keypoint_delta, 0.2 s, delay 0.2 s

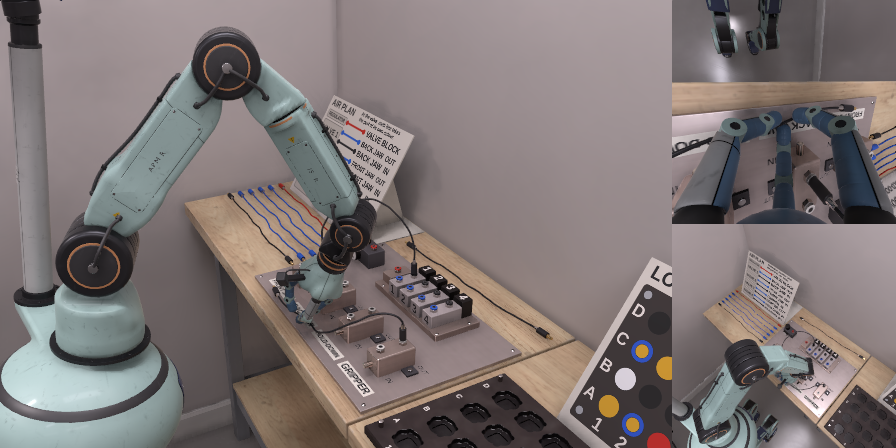R -80 731 1099, -41 88 24, 6 -23 97, 13, tips 0 -12 147, 17 10 146, -10 6 147. Camera 755, -1 44 90, 100 2 0

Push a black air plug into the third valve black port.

R500500500499503489501497511t500492500i499500500m493505499
